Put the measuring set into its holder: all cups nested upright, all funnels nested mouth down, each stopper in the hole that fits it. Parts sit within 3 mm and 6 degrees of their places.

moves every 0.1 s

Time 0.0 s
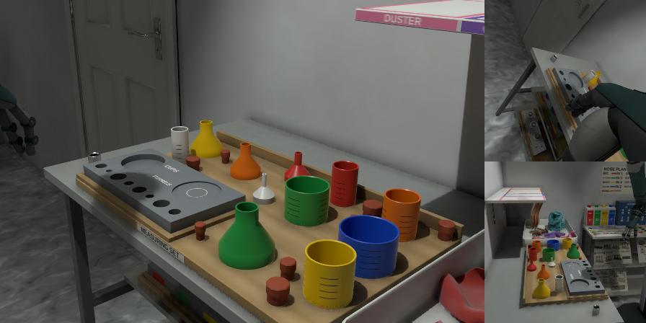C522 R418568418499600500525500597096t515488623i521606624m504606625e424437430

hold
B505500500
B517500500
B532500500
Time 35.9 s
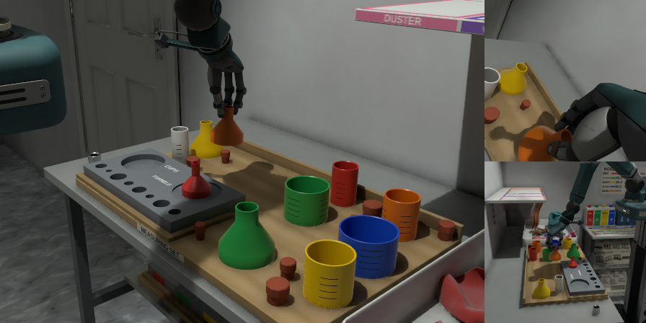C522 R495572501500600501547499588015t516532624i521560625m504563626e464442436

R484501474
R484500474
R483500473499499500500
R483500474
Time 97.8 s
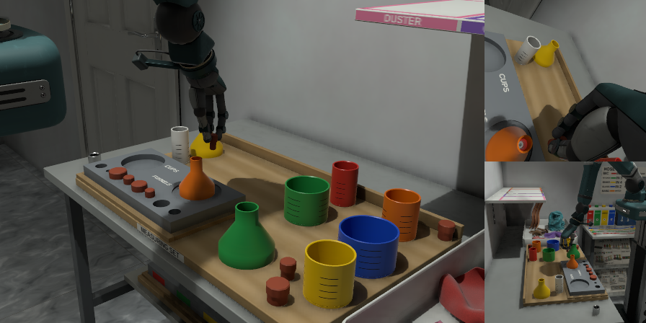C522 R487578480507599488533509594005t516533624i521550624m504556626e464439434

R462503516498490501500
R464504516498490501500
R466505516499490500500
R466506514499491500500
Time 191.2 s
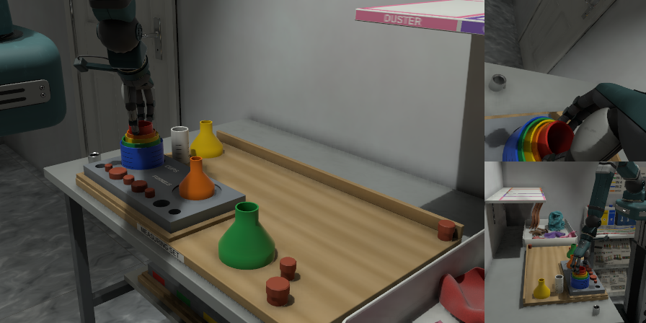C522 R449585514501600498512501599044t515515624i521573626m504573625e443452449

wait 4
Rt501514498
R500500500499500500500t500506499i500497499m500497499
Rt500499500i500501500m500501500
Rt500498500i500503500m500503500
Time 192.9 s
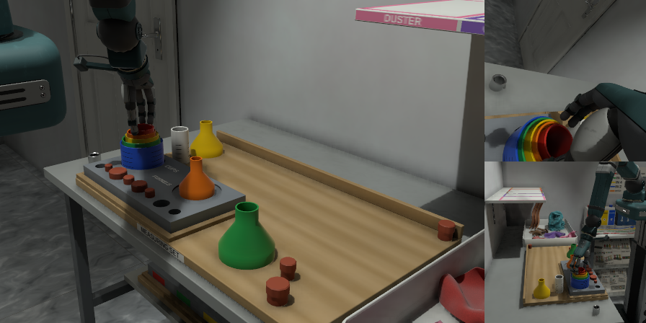C522 R449584514501600498512502599059t515510624i521583626m504584625e443451449

R499490499
R500486499
R500487499
R500490500
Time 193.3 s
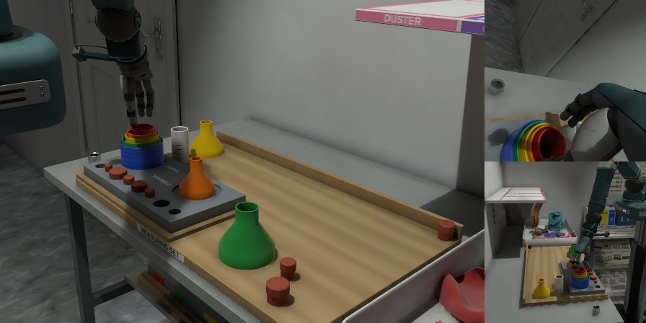C522 R449579514501600498512502599059t515510624i521583626m504584625e442447447

R500495500
hold
hold
R503500503t500502500i500499500
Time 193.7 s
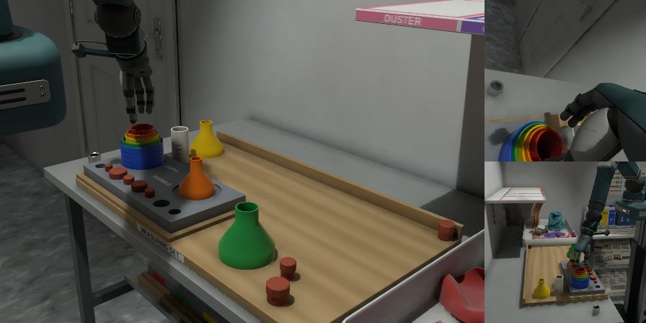C522 R449578514501600498512502599059t515510624i521583626m504584625e442446446

R506500507500501500500t501506500i500496500m500498500
R510501510500502500500t500503500i500498500m500499500
R513502512500503501500t500499500i500500499
R517503516501504501500i500501500
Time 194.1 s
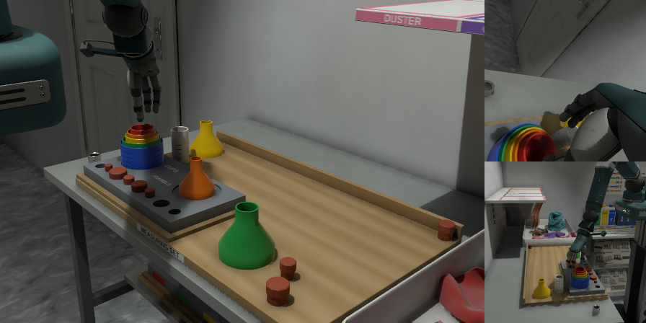C522 R452578518501600498514502599054t515513625i521581625m504583625e444448447

R521503519501504500500i500501500
R522502520501504500500
R522502520501504501500
R520506518501504500500
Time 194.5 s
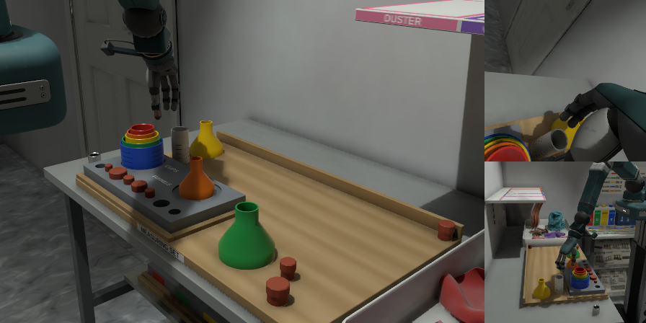C522 R461580527500600499521501598056t515512624i521582625m504583625e448454450

R519511515501503500500
R514517510
R507522505500501500500
R503521502
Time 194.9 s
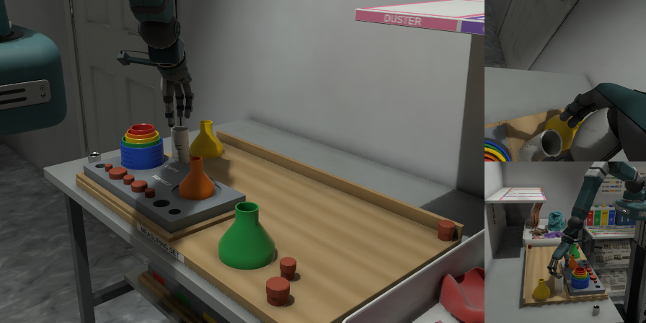C522 R467587532499600499524501597056t515511624i521582625m504583625e451463453

R501517500
R501513500
R500509500
R500505500
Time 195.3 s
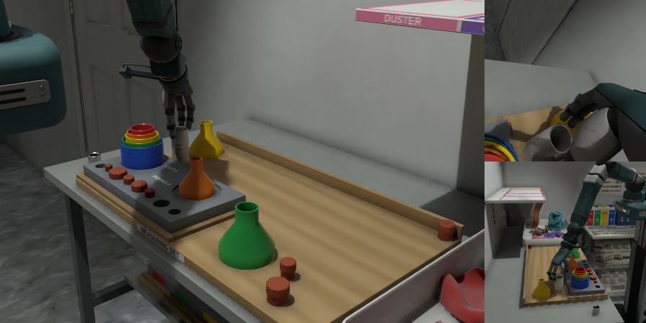C522 R467593532499600499524501597056t515511624i521582625m504583625e451468455

hold
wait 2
Rt500505500i500495500m500495500
hold
Rt500505500i500495500m500495500
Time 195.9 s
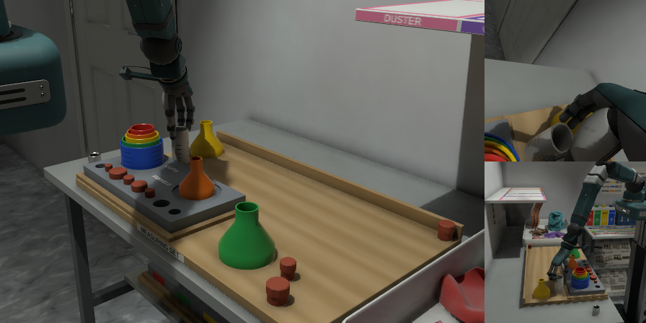C522 R467593532499600499524501597049t515515625i521578625m504579625e451468455

Rt500504500i500495500m500495500
Rt500504500i500495500m500495500
Rt500504500i500495500m500496500
Rt500504500i500495500m500496500
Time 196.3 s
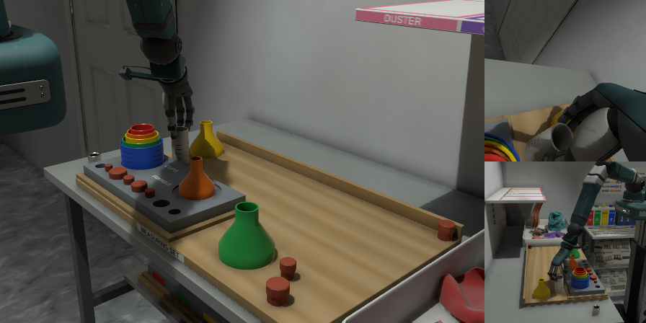C522 R467593532499600499524501597039t515519625i521573625m504573625e451468455

Rt500504500i500495500m500496500
Rt500505500i500498500m500496500
Rt500501500m500501500
Rt500506499i500496499m500499500
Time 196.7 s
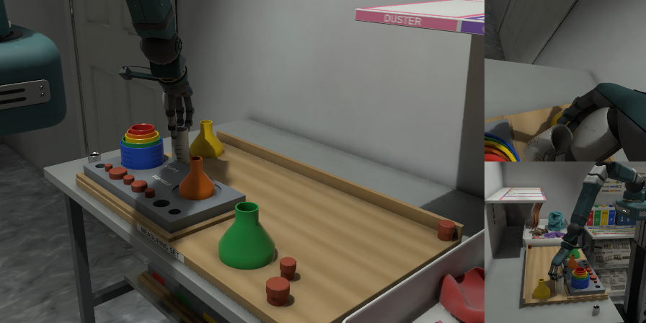C522 R467593532500600499524501597035t515521625i521570626m504571625e451468455

Rt501511498i500492498m500497499
Rt501514497i499490498m500495499
Ri499491498
Rt501514497i499490498m501495499
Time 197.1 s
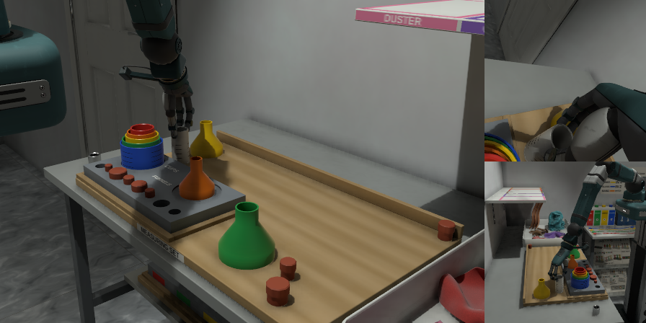C522 R467593532499600499524501597033t515522625i521570625m504571625e451468455

hold
hold
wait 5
R500495501
R500490501
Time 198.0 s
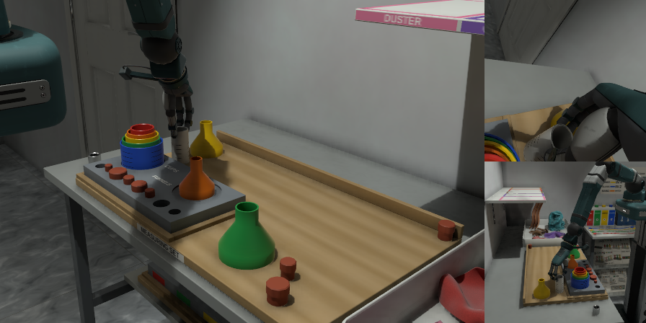C522 R467593532499600499524501597033t515522625i521569626m504571625e451467454

R500484499
R500480498
R500474498
R500469498
